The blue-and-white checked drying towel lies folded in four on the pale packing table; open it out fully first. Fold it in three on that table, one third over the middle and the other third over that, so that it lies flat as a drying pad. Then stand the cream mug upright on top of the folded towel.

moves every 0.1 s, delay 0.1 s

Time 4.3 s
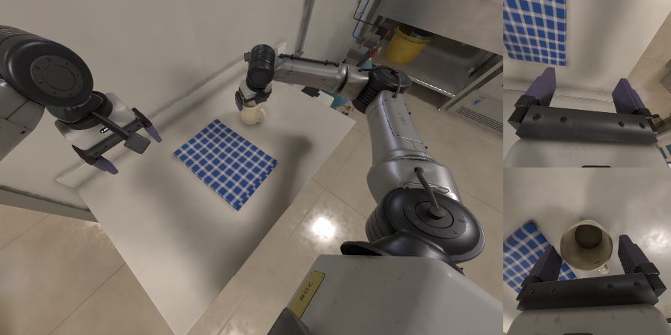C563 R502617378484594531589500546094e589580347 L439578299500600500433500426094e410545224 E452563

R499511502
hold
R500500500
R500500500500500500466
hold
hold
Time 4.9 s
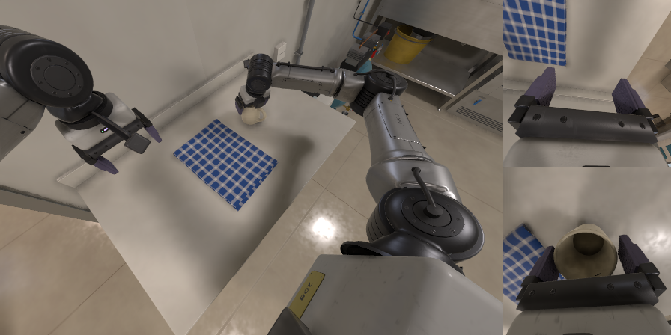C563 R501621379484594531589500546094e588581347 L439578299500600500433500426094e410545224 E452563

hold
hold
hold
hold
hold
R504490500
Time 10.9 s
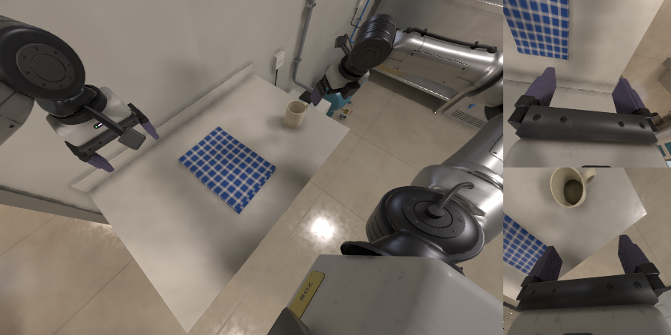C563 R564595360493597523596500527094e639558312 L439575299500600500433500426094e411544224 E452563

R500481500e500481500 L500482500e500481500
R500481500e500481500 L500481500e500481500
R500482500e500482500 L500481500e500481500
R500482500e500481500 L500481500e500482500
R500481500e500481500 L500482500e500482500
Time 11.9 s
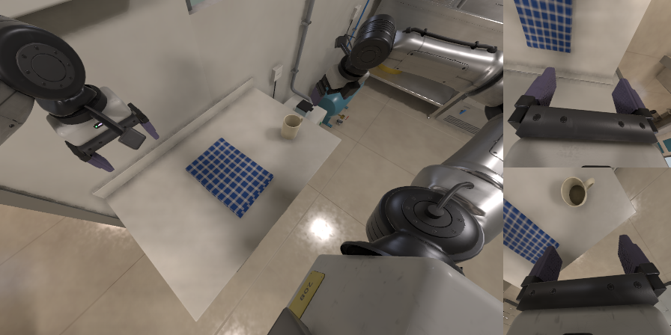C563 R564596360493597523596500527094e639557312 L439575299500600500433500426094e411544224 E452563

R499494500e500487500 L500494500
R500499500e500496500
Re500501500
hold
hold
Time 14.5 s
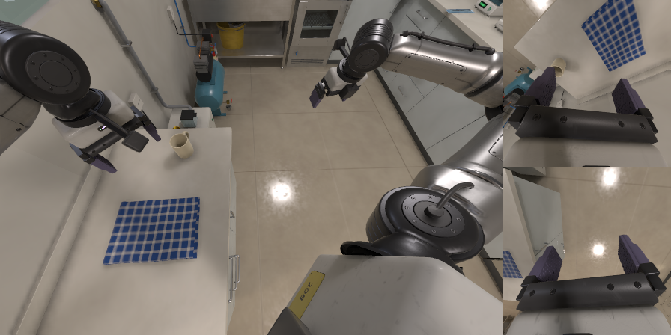C563 R564597360493597523596500527094e642557308 L439577299500600500433500426094e411544227 E452563

B494506434
B494505439
B494503446
B495503453
B497503460
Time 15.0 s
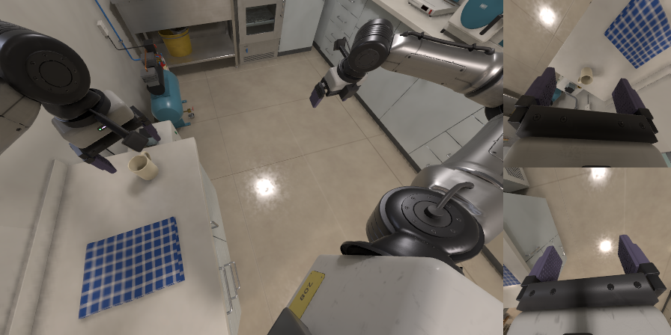C563 R564597360493597523596500527094e641557309 L439577299500600500433500426094e411544225 E452563

B497502468
B498501477
B498500485
hold
hold
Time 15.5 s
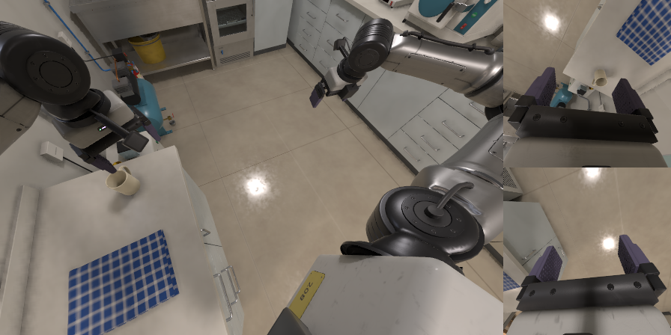C563 R564597360493597523596500527094e639557311 L439577299500600500433500426094e410544224 E452563

hold
hold
hold
hold
hold
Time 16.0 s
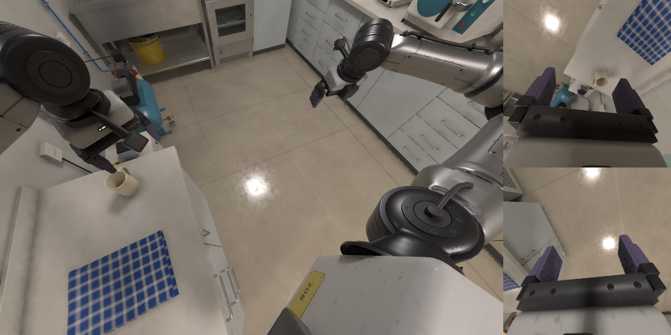C563 R564597360493597523596500527094e639557312 L439577299500600500433500426094e410544224 E452563

E506500
E525500
E555501
E588501
E617502
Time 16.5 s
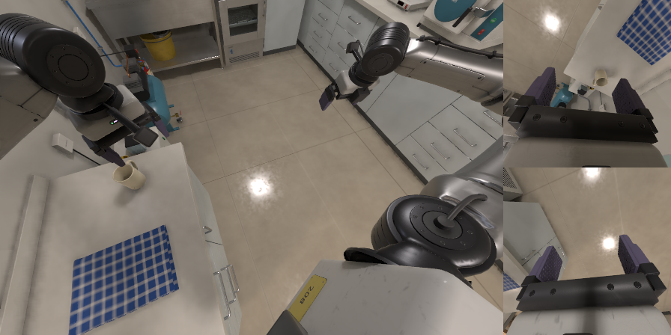C563 R575597354496597524598500518094e646557298 L445577305500600500426500433094e410544232 E457563

E637502
E645502
E641502
E624501
E597501
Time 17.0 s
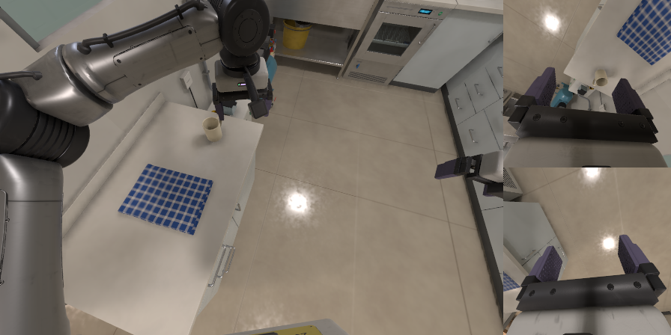C564 R638597268514597520583500444094e649557179 L511577324500600500400500504094e435544297 E502564

E563501
hold
hold
hold
hold
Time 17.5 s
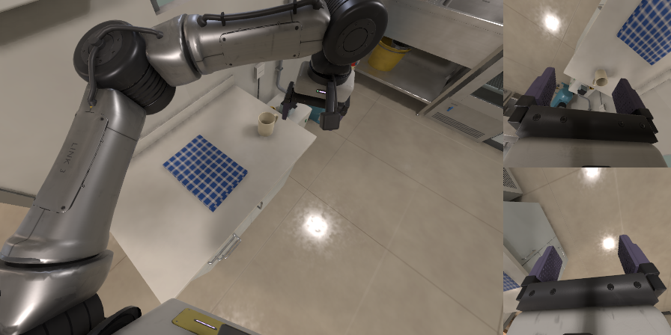C564 R642597229519597515564500423094e628557140 L535576318500600500405500531094e455544313 E518564

hold
hold
R490504508499499501470 L490509498500501500470
R479508517 L479520495500503500500
R470511524498498502500 L470529494500504500500
R465513528498498503500 L466533492500505500500
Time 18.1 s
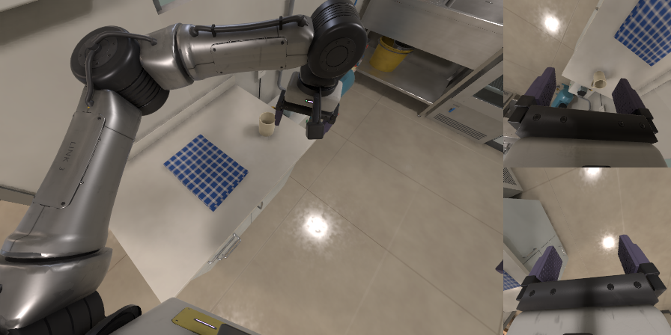C564 R634600235517598514565500424090e632559147 L528584316500600500406500535090e447548316 E518564

R464514529497498503500 L463535492500505500500
R462514530497497502500 L462536492500505500500
R462514530498497502500 L463536491499505500500e463518501
R462513530498497503500 L463535491499505500500
R463513530497497503500 L463535491500506500500
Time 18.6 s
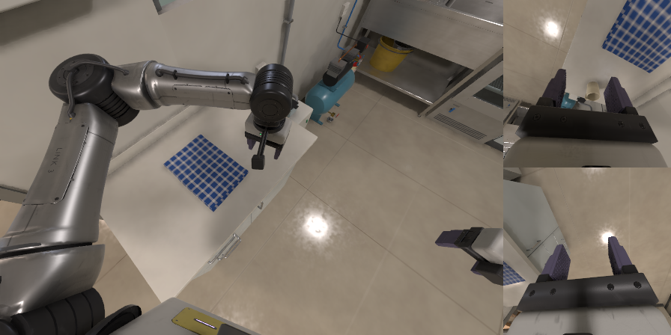C564 R614607251511599510569500427064e640570171 L508604312501600500410500544064e426559318 E518564

R463514530497498503500 L463536492500506501500
R463514530498498503500e500521552 L463536492500505501500
R463514530498497503500e495518554 L463536491500505500500
R462514530497497503500e493517553 L463535491499505500500
R462514530497497503500e489519552 L462535491499505500500
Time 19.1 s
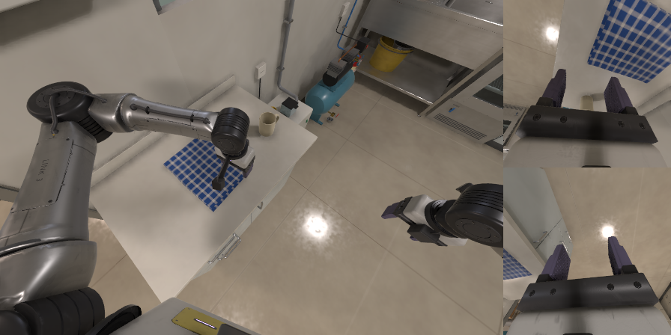C564 R593615268506600505572499431064e640581201 L487623307500600500415500553064e406570314 E518564

R463513530498497502500e485519550 L463536491500505500500
R463514529498498502500e483517547 L463536491500505500500
R462514529498498503500 L463536491500505500500
R462514528498498503500 L464536492500505500500
R461514525499498502500 L467537491500505500500
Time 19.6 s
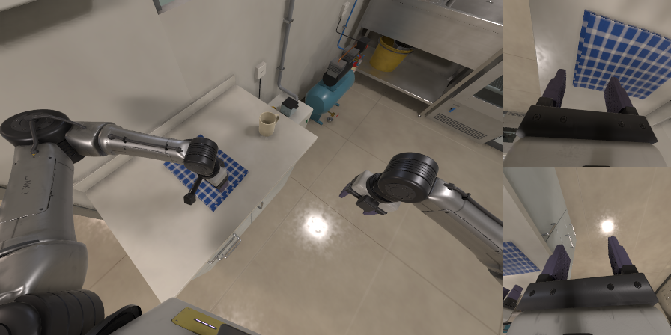C564 R573622284501600501575500434064e630590227 L467643303500600500421500561064e387579304 E518564

R461515520 L471537490500504500500e479511483
R468513514 L478532492500503500500e485509487
R476509510 L484524494e490506491
R488505505500500500500 L492513497e495504495
R496501501
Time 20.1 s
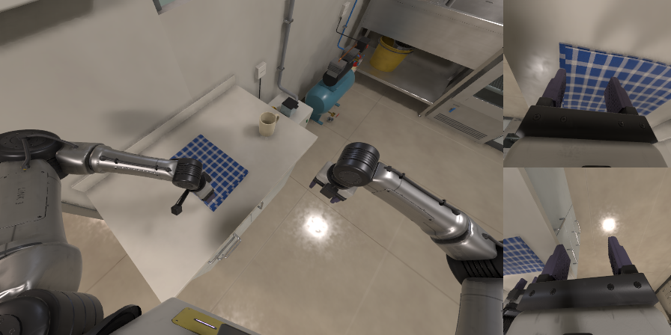C564 R558628291500600500576500435064e621596239 L456658299500600500424500565064e379583298 E518564

R500500500
hold
L500502500
L501511500
L502520500
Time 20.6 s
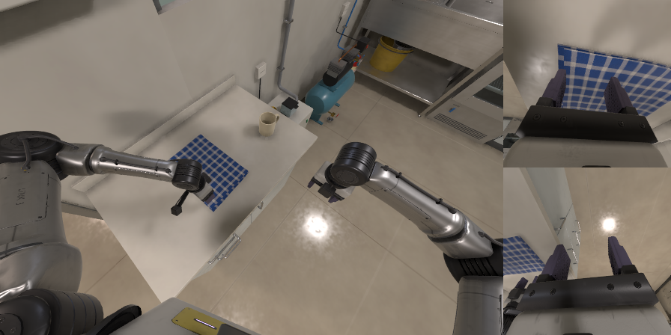C564 R557628292500600500576500435064e620596240 L456660299500600500424500565064e379585297 E518564

L502525499
L502524499
L501519500
L501513500
L500510501
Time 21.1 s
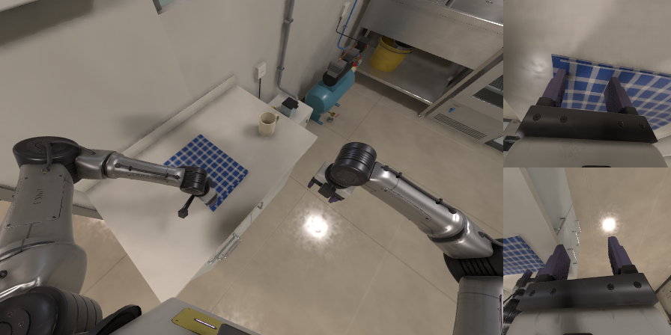C564 R557628291500600500576500435064e620596240 L457671299500600500424500565064e383591298 E518564

L500509500
L500505500
L500502500
hold
hold
L500502500500500500490
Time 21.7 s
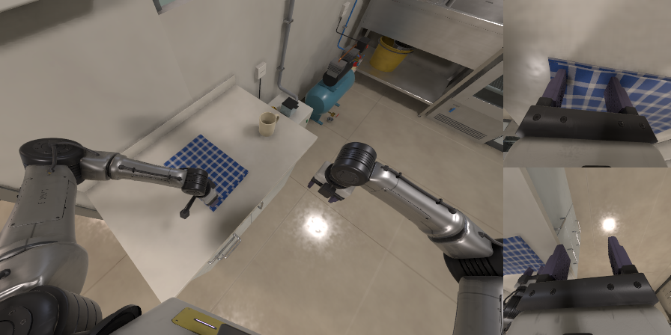C564 R557628291500600500576500435064e620596240 L457673299500600500424500565064e383592298 E518564

L500502500500500500490
L500502500500500500490
hold
L500502500501500500490
L500502499501500500490
L500502499500500500490
L500502500500500500490
